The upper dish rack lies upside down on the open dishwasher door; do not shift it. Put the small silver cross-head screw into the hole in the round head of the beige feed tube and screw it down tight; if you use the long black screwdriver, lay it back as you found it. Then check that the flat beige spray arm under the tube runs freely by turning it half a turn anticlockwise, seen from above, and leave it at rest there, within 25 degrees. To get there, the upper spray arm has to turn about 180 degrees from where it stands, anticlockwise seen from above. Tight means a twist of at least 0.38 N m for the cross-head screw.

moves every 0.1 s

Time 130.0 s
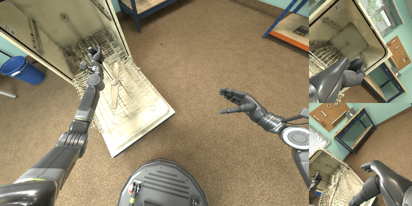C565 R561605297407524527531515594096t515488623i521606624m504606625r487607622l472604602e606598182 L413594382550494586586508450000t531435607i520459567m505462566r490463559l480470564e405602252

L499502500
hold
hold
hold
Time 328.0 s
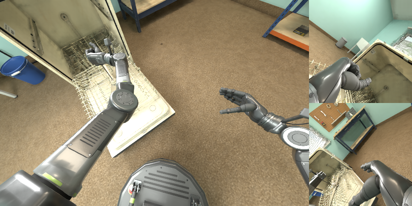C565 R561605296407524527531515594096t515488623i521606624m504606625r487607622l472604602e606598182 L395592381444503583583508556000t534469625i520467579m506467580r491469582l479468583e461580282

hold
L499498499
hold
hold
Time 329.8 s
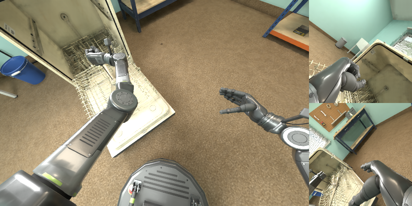C565 R561605296407524527531515594096t515488623i521606624m504606625r487607622l472604602e607598182 L395592382444503583583509556000t515464624i520464572m505466570r492472568l481473567e460580283

Lt503499500i500498496m501499494r499498496l503499493
Lt503498499i501498496m501498495r499497497l502497496
Lt505498499i501498497m500497497l502496499
hold
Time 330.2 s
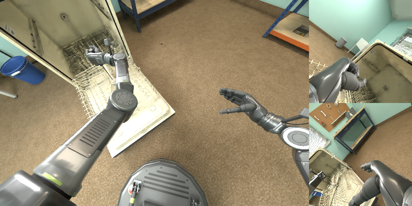C565 R561605296407524527531515594096t515488623i521606624m504606625r487607622l472604602e607598182 L395592382444503583583509556000t520462623i520462568m506465567r491469565l482472563e460580283

Lt491498499i500497497m499496499r500497497l499497499
Lt486497499m499495500r500498496l498497499
L499498499t488497498i499498496
Lt501487496m500496499
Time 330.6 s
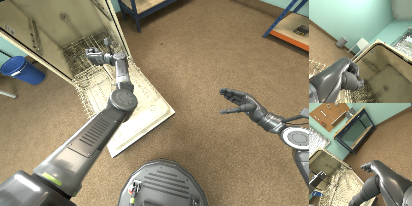C565 R561605296407524527531515594096t515488623i521606624m504606625r487607622l472604602e606598182 L395592382444503583583508556000t509459622i520461568m505462569r491468565l480469564e460579283

Lt507481494i500499495m500497497
Lt506485496i501499495m501498495l500498499
Lt502492497i501499494m501499493r499498496
Lt500495499i501500494m501500492l499498498
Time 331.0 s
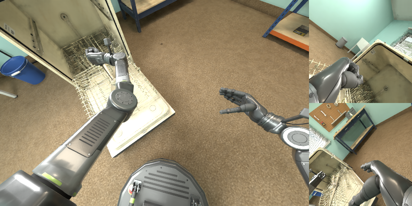C565 R561605296407524527531515594096t515488623i521606624m504606625r487607622l472604602e607598182 L395592382444503583582508556000t514449620i520460567m506462568r491468565l480468565e460579283

Li501500493m500500492
Lt499496499m500500492l500498498
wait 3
L500502499499501500500
L500505499499502500500
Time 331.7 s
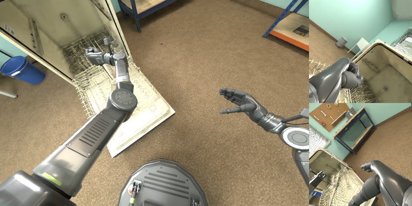C565 R561605296407524527531515594096t515488623i521606624m504606625r487607622l472604602e606598182 L395592382444502583583507556000t513451620i521461567m506463567r491468564l479468564e460579283

L500507499499503500500e495508496
L500509499499503500500e494510496
L500510499
hold
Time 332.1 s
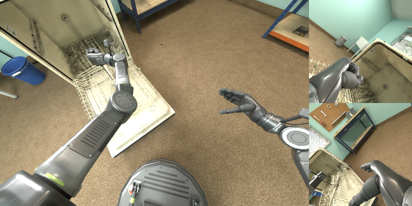C565 R561605297407523527531515594096t515488623i521606624m504606625r487607622l472604602e606598183 L395593383446503584584507554000t513451620i521461567m506463567r491468564l480468564e459581283

L500509499499501501500
L500509498
hold
hold
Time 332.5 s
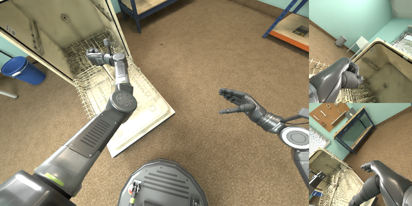C565 R561605297407524527531515594096t515488623i521606624m504606625r487607622l472604602e606598183 L395593383446504584584507554000t513451620i521461567m506463567r491468564l480468565e459581283

L504509500500513501500e507524482
L509509502500525501500e510539468
L514509501501532502500e507544463
L515509501501534502500
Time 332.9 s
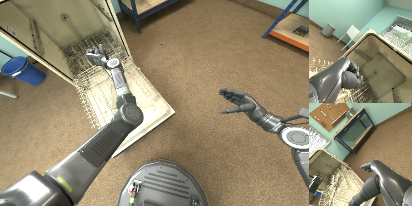C565 R561605297407524527531515594096t515488623i521606624m504606625r487607622l472604602e606598183 L399593385475504597597507525000t513451620i521461567m506463567r491468565l480468565e463590275

L514509499501534502500
L513509497501531502500
L508509496501521502500
hold
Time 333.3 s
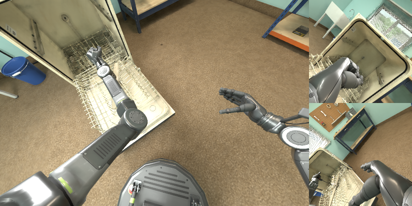C565 R561605297407524527531515594096t515488623i521606624m504606625r487607622l472604602e606598183 L406593386509504600599508491000t513451620i521461567m506463567r491468564l480467565e467594271

L498508496
hold
hold
L501508494502514501500e480522486
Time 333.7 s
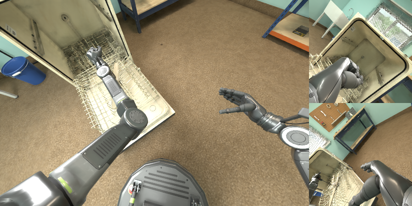C565 R561605297407524527531515594096t515488623i521606624m504606625r487607622l472604602e606598183 L406593386510505599599508489000t513451620i521461567m506463567r491468565l480467565e467593271

L506508493502527500500e463532480
L508508491502534500500e439542472
L510507491502535501500e419543468
L512508489502536501500e408532469
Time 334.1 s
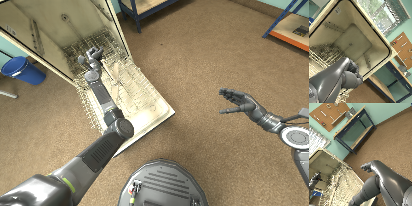C565 R561605297407524527531515594096t515488623i521606624m504606625r487607622l472604602e606598183 L412593383551504586586507449000t513451620i521461567m506463567r491468565l480467565e451604264

L512509488502534501500i499497497m499496498e412516475
L507509489502524502500e440505484
Li498498496m499496499
L501509496501505501500i499499495m499497497
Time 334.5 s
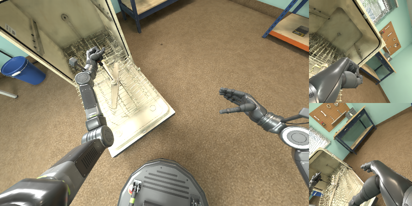C565 R561605297407524527531515594096t515488623i521606624m504606625r487607622l472604602e606598183 L415593380570503571571508430000t512449620i520459568m505461568r491467565l480467565e428607258

Li499500493m499498495
Li500500492m499499493
R499499500
L501509496501509501500i501498496m501498495
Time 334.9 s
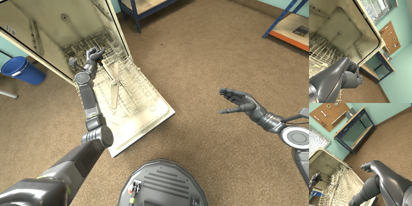C565 R561605297407524527531515594096t515488623i521606624m504606625r487607622l472604602e606598183 L416593380571503570570507429000t512449620i520460567m505462568r491467565l480467565e427607258

L505510492501521501500i501499495m501498494
L506510488501531501500i501499494m502499493
L506510486501535501500i501500493
L504510485501534501500i500500492m500500491
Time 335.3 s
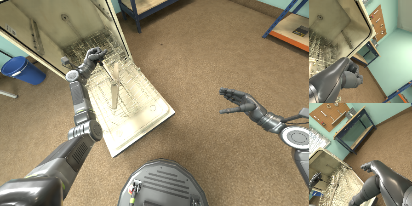C565 R561605297407524527531515594096t515488623i521606624m504606625r487607622l472604602e606598183 L419593375592504538538507408000t513450620i521460567m507462567r491467565l480467565e417601263

L502510485501531500500i499500492m499500491
R499499500 L501510486501527500500
L500509489502519500500
L500509492502511500500
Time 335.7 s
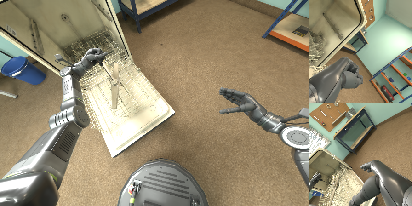C565 R561605297407523527531515594096t515488623i521606624m504606625r487607622l472604602e606598183 L420593370599503510510508401000t513450620i520460567m506463567r491468565l480467565e409587273

hold
L500510496
hold
hold
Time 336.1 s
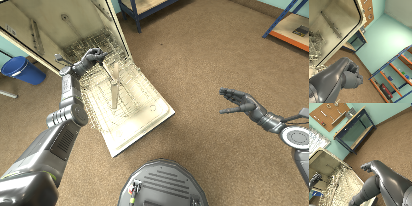C565 R561605297407523527531515594096t515488623i521606624m504606625r487607622l472604602e606598183 L420593370600503509509508401000t513450620i520460567m506463567r491468565l480467565e408585274

Lt513506502i500502503m500501506r500499508l500498507
Lt515513504i500502504m500499509r500498509l499497508
L500509496t515511502i500502504m500499509r500498510l499497508
Lt511506500i500502503m500498509r499499508l499496508
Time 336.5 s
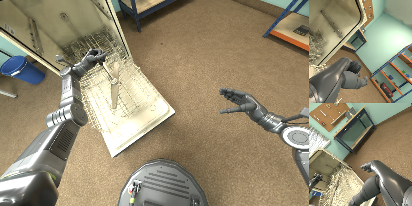C565 R561604297407524527531515594096t515488623i521606624m504606625r487607622l472604602e607598182 L420595369600505508508508401000t529462623i521462573m506463576r491466576l479465574e408584273

Lt508502499i499503502m500501505r499501505l500500504
L501498497t509505499i499504501m500504502r500503503l501502502
R500500499 Lt507508499i499505499m500505500r501504501l501503501
Li500502503r501503502l503502502
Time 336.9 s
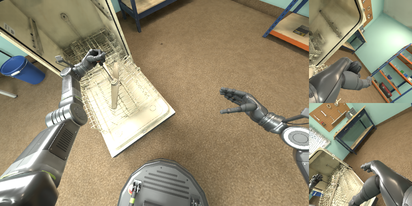C565 R561604296407524527531515594096t515488623i521606624m504606625r487607622l472604602e607598182 L420595369600503507507509401000t539469622i520467574m506467580r491469580l479466579e408584274

Li500501505r500502502l503500503
Lt501501500r500500502l502500503
R500500499 Li500501504m500499500l502499503
hold
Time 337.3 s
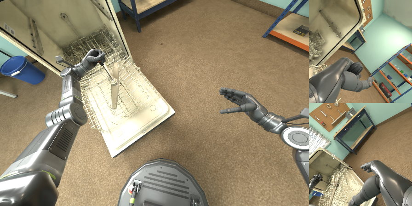C565 R561604297407524527531515594096t515488623i521606624m504606625r487607622l472604602e607598182 L420595369600503507507509401000t541471622i520468580m506467580r491470583l480467582e408584274

hold
hold
L501500498
L502500498
hold
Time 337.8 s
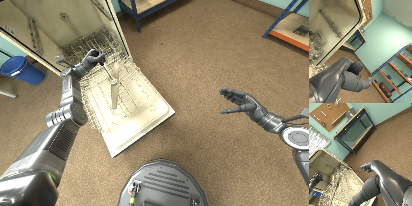C565 R561604297407524527531515594096t515488623i521606624m504606625r487607622l472604602e607598182 L420595369600503507507509401000t541471622i520468581m506467580r491470583l480466582e408584274

hold
hold
L500499503500491500500
L499497507500481500500
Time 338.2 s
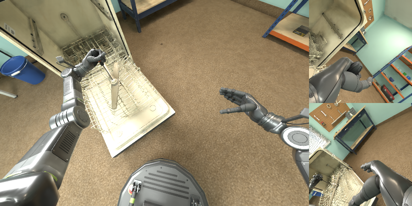C565 R561605297407524527531515594096t515488623i521606624m504606625r487607622l472604602e607598182 L420595370599504515514509401000t541471622i520468581m506467580r491470583l480466582e409587272

L499497508500476500500
L498495509500475500500
L495496512500468500500
L491497515500459499500
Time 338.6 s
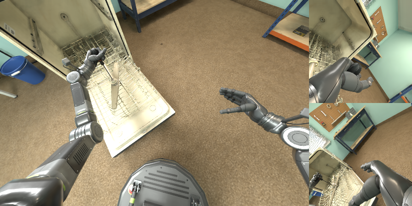C565 R561604297407524527531515594096t515488623i521606624m504606625r487607622l472604602e607598182 L418594376585505553552509415000t541471622i520468581m506467580r491469583l480466582e418602261

L489497513500459499500
L490495509501464499500e539514491
L490493507502468500500
L488494507501466500500
